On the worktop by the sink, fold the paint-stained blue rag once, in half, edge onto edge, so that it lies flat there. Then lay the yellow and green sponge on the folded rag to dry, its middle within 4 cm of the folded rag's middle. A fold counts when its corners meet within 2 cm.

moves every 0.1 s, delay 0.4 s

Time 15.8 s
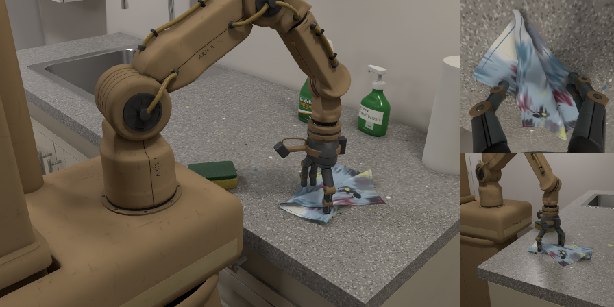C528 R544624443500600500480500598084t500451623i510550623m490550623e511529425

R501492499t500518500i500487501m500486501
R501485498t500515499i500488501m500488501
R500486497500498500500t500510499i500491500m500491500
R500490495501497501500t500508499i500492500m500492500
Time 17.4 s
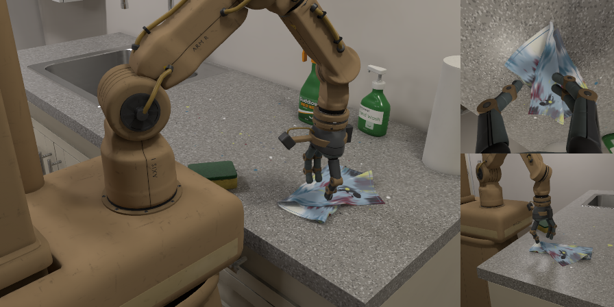C528 R544614436498600504469496595040t500472622i510527623m490527623e508522419

R501500500t500504500i500495500m500495500
Rt500504500i500495500m500495500
R500499497501499500500t500504500i500495500m500495500
R500497494501497500500t500504500i500495500m500495500
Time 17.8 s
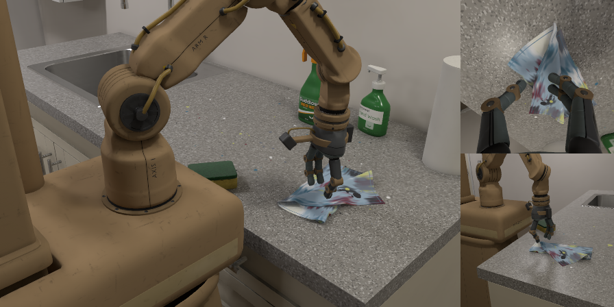C528 R544614436498600504468496595030t500477622i510522623m490522623e508522418

R500496492501496501500t500504500i500495500m500495500
R501496492501497501500t500504500i500495500m500495500
R501496492502497500500t500504500i500495500m500495500
R500496492502496500500t500504500i500496500m500496500
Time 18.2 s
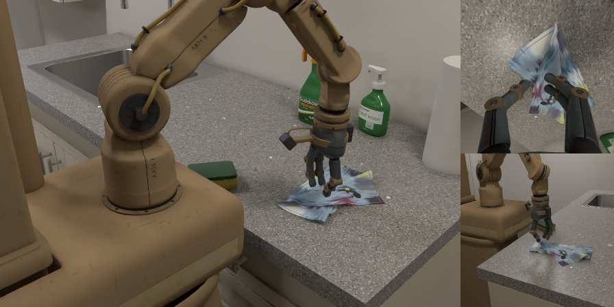C528 R543614435498600505467495594019t500482622i510516623m490516623e508522418

R500496492501496501500i500499500m500499500
R501496493501497501500t500506498i500495498m500495498
R501498496t500501500i500499500m500499500
Rt500503499i500497499m500497499
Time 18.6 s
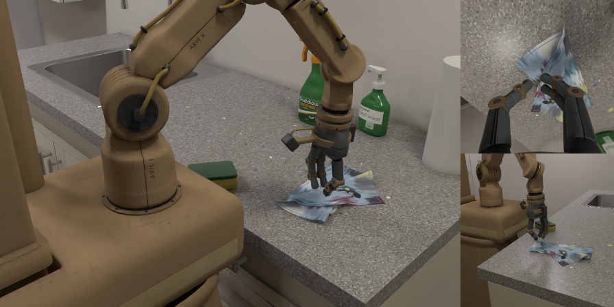C528 R543612432498600507462493592009t500487622i510510623m490510623e507520415

Rt500507497i500495498m500495498
Rt500499500i500501500m500501500
R500501500t500503499i500498499m500498499
R499510501t500496503i500503502m500503502
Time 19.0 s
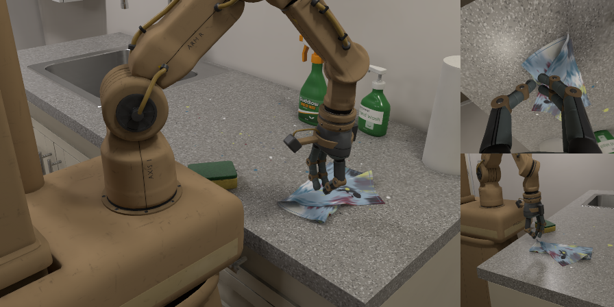C528 R543610429496600508458491590002t500491621i510508622m490507622e507519413

R498520503
R498524503t500497502
R499523502
R500519501m500501500
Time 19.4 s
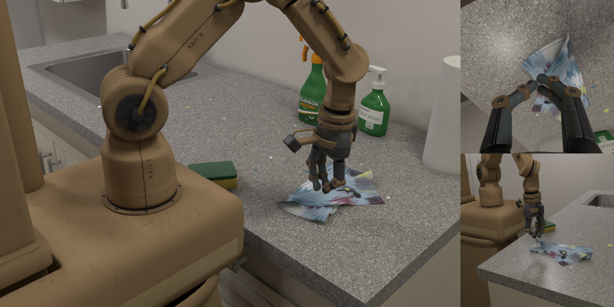C528 R543611429496600508458491591000t500493620i510506622m490506622e507519413

R501515501t500498500i500502500m500502500
R500508501t500497500i500503500m500503500
R499503502t500498500i500502500m500502500
R499502503t500493501i500505500m500505500
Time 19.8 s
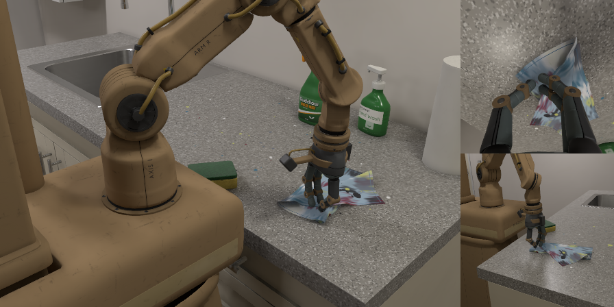C528 R542620430496600508458491591003t500491622i510508623m490508623e511524415

R499502503t500495501i500503500m500502500
R499502503500500500500t500489501i500507500m500506500
R499502503499500500500t500492501i500502500m500502500
R499502503t500487501i500507500m500507500
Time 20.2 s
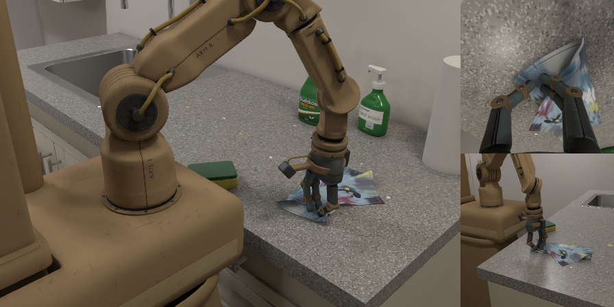C528 R542624431497600508458491590005t500490621i510510623m490510623e512526416

R499502503499500500500t500490501i500503500m500503500
R500502503t500486501i500508500m500508500
R500502503499500500500t500489501i500503500m500503500
R500502502t500485501i500507500m500508500
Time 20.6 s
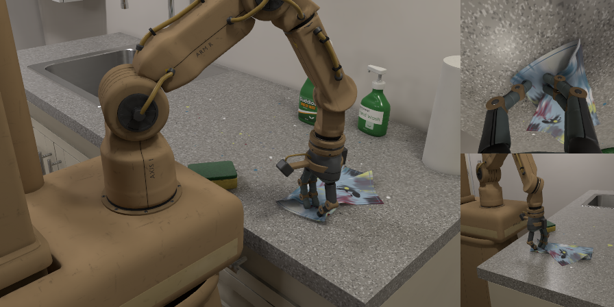C528 R541624433497600507458493591016t500484621i510514623m490514623e512526417

R500502502499500500500i500504500m500504500
R500502502t500486501i500507500m500507500
R500502502500500500500
R499502502t500488501i500507500m500507500
